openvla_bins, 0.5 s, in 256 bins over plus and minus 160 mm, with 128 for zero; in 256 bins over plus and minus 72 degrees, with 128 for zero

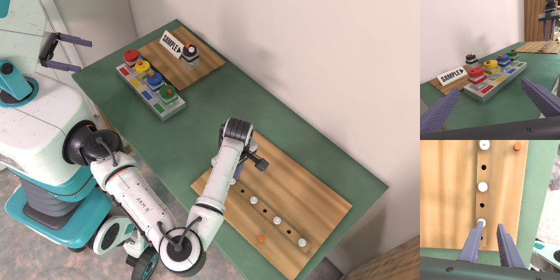R 65 118 993, 0 53 85, -77 54 -35, 29. L -488 -323 1246, 97 19 12, -10 84 -53, 128. Base. Camera 996, 0 -54 -84

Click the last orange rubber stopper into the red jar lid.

170 198 98 128 128 128 62 128 128 128 128 128 128 255 128 128 128
